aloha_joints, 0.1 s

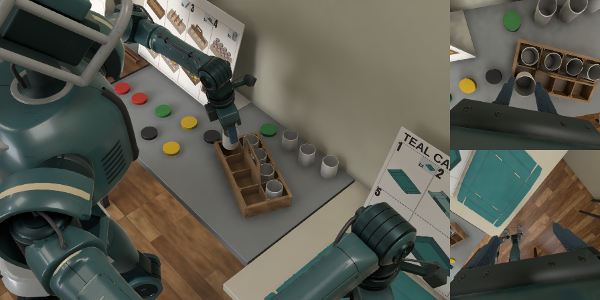R joints 95 55 -75 84 -89 108 -150, 500 -344 343, 0 0 -100, 0 -100 0, 110. L joints 23 64 -42 125 51 -87 64, 370 298 99, 18 6 -98, 25 -97 -1, 41. Torso joints 441. Base. Camera 269 -727 1124, 6 68 -73, 100 -8 1
[0.406, 1.120, -0.729, 2.186, 0.899, -1.514, 1.111, 0.37, 1.650, 0.953, -1.316, 1.473, -1.554, 1.892, -2.612, 1.00, 0.441, 0.000, 0.000, 0.000]

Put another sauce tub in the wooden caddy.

[0.402, 1.118, -0.731, 2.183, 0.894, -1.510, 1.110, 0.34, 1.650, 0.953, -1.316, 1.473, -1.554, 1.892, -2.612, 1.00, 0.441, 0.000, 0.000, 0.000]
